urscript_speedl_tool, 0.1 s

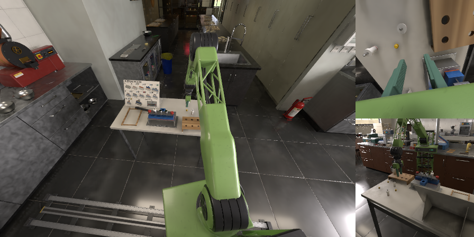R 94 787 947, -4 100 0, -4 0 -100, 43. Base. Camera 938, 0 72 69, 100 0 0

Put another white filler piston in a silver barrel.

speedl(in_tool([0.185, -0.075, 0.101, 0.00, 0.09, 0.15]), a=5)
rq_move(150)
set_base([0.000, 0.000, 0.00])
